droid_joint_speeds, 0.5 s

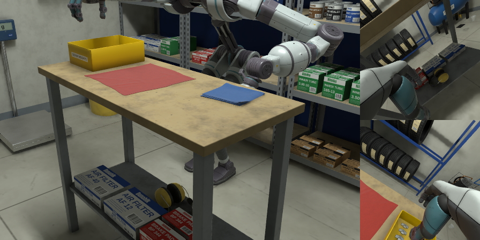R joints 128 17 -70 93 -123 99 -112, 804 97 1063, 0 0 -100, 100 0 0, 77, tips 21 6 153, 30 106 155, 6 101 155. L joints -20 51 38 127 56 -46 5, 433 524 634, 2 0 -100, -99 10 -2, 71, tips 21 -6 153, 30 -96 155, 6 -100 155. Torso joints 290. Camera 1534 1464 1256, -60 -69 -39, -75 66 -1

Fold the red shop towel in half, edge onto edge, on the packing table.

[0.00, 0.00, 0.00, 0.00, 0.00, 0.00, 0.00, 0.55, 0.000, 0.011, -0.002, 0.000, -0.017, 0.000, 0.000, -0.009, 0.000, -0.25, -0.12, 0.73, 0.20, 0.49, -0.35, -0.17, 0.58, 0.000, -0.022, -0.002, 0.000, 0.018, -0.002, 0.000, 0.012, -0.002, -0.001]
